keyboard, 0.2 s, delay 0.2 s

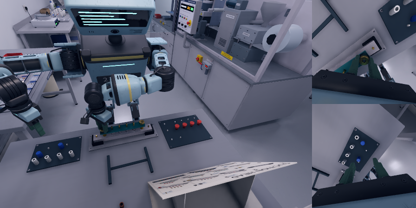R -473 506 414, 0 100 0, -88 0 47, 52. L -227 563 483, 0 100 0, -85 0 52, 26. Base. Camera 657, 4 63 77, 100 -6 0

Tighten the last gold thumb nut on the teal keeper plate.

L> z16
